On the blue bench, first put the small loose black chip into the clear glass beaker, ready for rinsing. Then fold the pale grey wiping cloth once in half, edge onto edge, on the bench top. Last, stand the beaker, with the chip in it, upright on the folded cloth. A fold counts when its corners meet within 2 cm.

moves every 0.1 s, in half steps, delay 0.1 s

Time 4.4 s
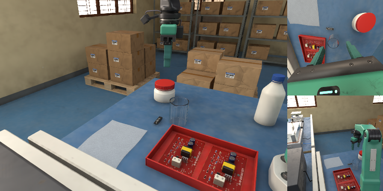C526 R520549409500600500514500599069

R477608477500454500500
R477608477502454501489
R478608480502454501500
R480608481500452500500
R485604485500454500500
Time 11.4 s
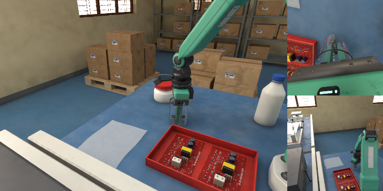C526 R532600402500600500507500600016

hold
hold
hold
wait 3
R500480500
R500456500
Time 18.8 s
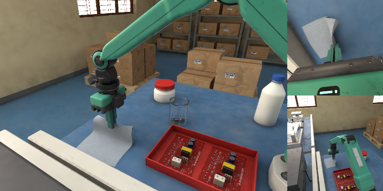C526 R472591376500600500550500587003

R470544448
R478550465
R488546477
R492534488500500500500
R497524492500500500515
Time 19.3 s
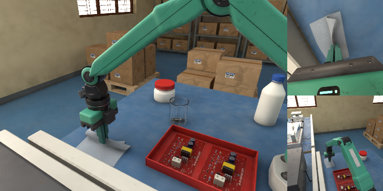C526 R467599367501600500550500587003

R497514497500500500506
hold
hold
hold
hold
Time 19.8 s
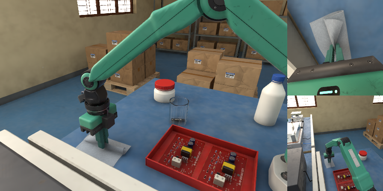C526 R466601366501600500550500587007

R500500500500500500510
R497500492
R492500483500500500524
R485500474
R482502471500500500513
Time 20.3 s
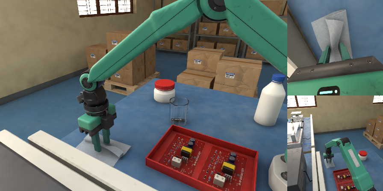C526 R465601364501600500550500587031

R481502468
R483502469500500500509
R485500474
R489500480
hold
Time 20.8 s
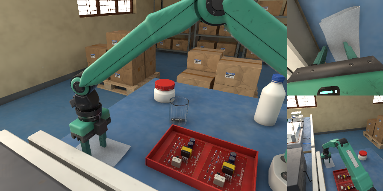C526 R462601359501600500550500587053

hold
hold
hold
R504480502500502500500
R508460506500506500510
R525434517500510500500
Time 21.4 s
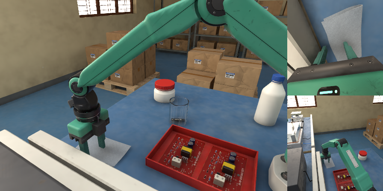C526 R462599358501600500551500586061

R546420530499514502509
R570420545499516502500
R586428554500516500506
R596436561500516500500
R601442563500516500507
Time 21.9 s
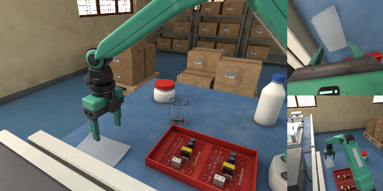C526 R476584367500600500560500580076

R605446565500516500500
R606450567499518497507
R608458568499518497500
R608466568499518497506
R610476569500516500500
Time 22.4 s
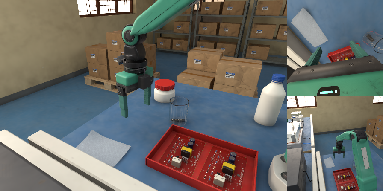C526 R498574381500600500569500572096

R612482570500516500507
R613490570500516500500
R611496571500516500507
R604500566500516500500
R594504560500514500500
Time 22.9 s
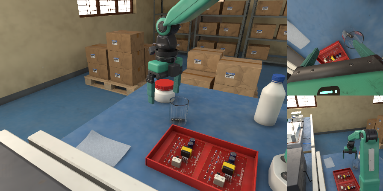C526 R521571396500600500577500564110

R572510546500510500500
R551516533500508500500
R529520519
R516518509
R505512504
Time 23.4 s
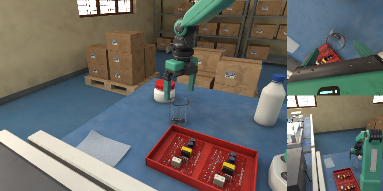C526 R532574402500600500581500559110

hold
hold
hold
R500522500
R499544502
R500568500
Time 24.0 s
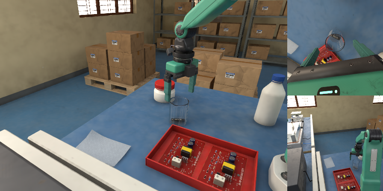C526 R532577402500600500581500559110

R499580502
R500574500
R500562500
R500544500
R500530500
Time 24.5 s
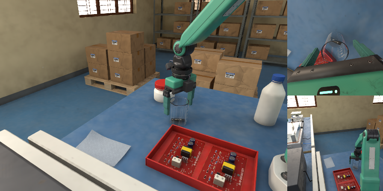C526 R532591403500600500581500559110

R500516500500500500500
hold
hold
R500500500500500500460
R500500500500500500460
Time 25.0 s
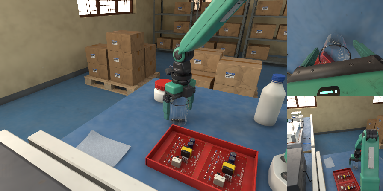C526 R532594402500600500581500559110

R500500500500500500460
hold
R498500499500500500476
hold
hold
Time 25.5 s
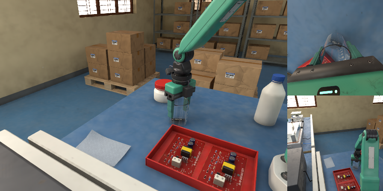C526 R532594402500600500581500559070

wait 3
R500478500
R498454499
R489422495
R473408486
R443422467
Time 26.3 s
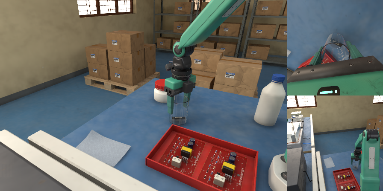C526 R531586402500600500581500559072

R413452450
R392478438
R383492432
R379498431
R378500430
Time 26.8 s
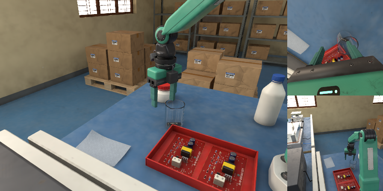C526 R511577391500600500581500559071

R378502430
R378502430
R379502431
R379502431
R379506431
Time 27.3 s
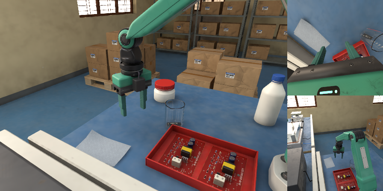C526 R486577377500600500581500559063

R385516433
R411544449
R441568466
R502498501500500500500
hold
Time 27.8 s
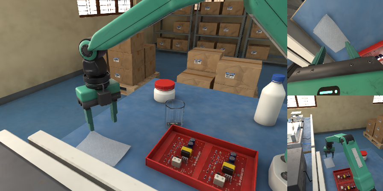C526 R467585366501600500581500559063

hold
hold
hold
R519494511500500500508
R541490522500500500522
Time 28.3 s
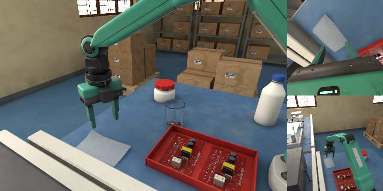C526 R470580368500600500581500559063

R569482536
R591478548500500500518
R607476555
R616478560500500500508
R621482563
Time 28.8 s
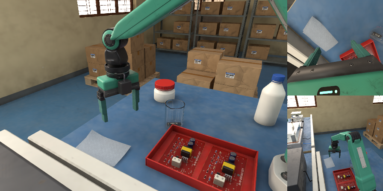C526 R486576376500600500581500559105

R623486564500500500504
R624492562
R622498561
R614504558
R603506553
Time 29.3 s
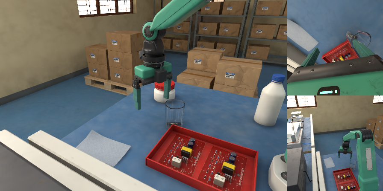C526 R512574389500600500581500559109

R584506543
R563506531
R541504522
R527504514
R516502509
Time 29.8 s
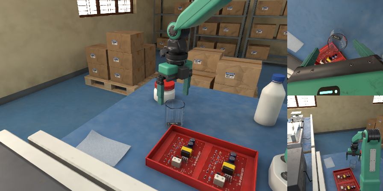C526 R526575397500600500581500559109

hold
R502500501
hold
hold
R498520499
R496542498
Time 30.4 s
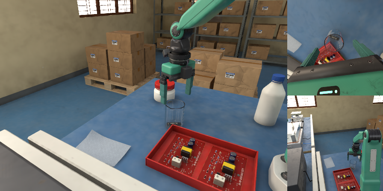C526 R528575398500600500581500559109

R496568498
R498580499
R498576499
R500562500
R500544500
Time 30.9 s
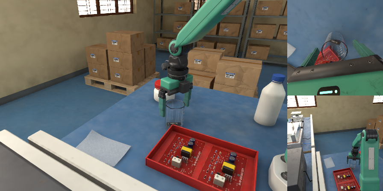C526 R527590397500600500581500559109

R500528500
R500516500
hold
hold
R500500500500500500460
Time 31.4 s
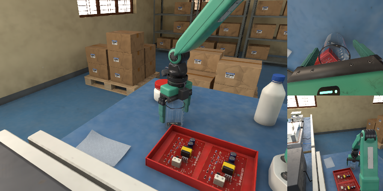C526 R527594397500600500581500559109

R500500500500500500460
R500500500500500500460
R500500500500500500475
hold
hold
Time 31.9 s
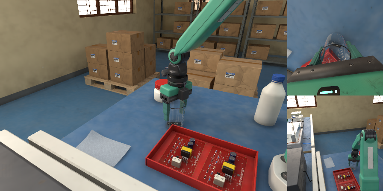C526 R527594397500600500581500559070

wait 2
R500480500
R500456500
R496422500
R487402494
R457412479
R426438460
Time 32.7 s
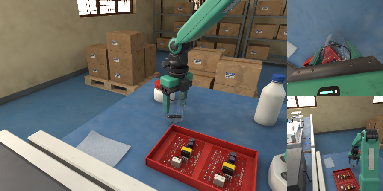C526 R526581397500600500581500559070

R400468448
R388488441
R383500439
R380504435
R380504435
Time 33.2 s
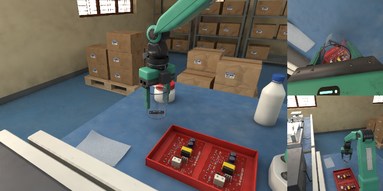C526 R505576386500600500581500559070

R380504435
R379506437
R379508437
R381514438
R388524441
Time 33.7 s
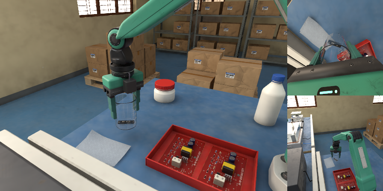C526 R480577373500600500581500559070

R415548455
R445570472
R473572486
R489562495
R498542499
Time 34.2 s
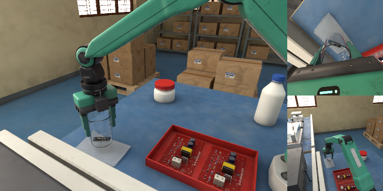C526 R466588365500600500581500559070

R500528500
R502516501
hold
hold
R500500500
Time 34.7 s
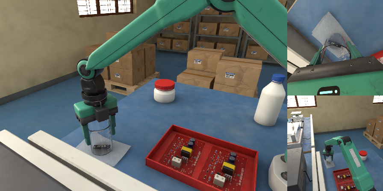C526 R466593365500600500581500559070

hold
hold
R500500500500500500530
hold
hold
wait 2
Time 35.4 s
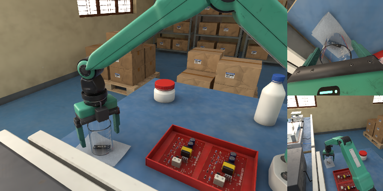C526 R466593365500600500581500559100

hold
R500488500
R500468500
R500438500
R503408499
R512390497
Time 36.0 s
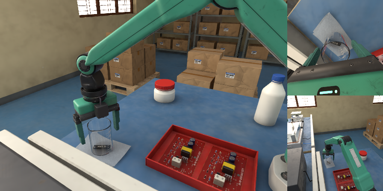C526 R466587365500600500581500559100

R527390492
R537408490
R540432489
R533454490
R525470493
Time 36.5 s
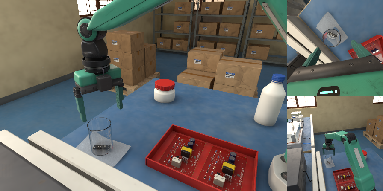C526 R471567364500600500581500559100

R515482496
hold
hold
hold
hold
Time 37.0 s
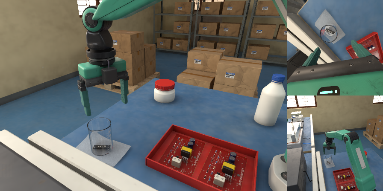C526 R474564363500600500581500559100

hold
hold
hold
hold
hold
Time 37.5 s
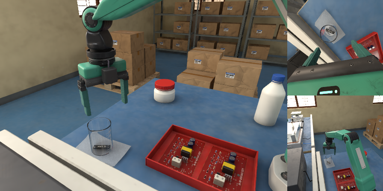C526 R474564363500600500581500559100

hold
hold
hold
hold
hold
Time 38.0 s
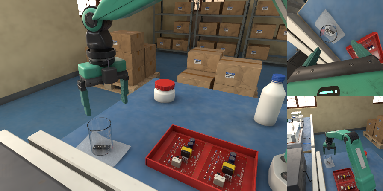C526 R474564363500600500581500559100

done
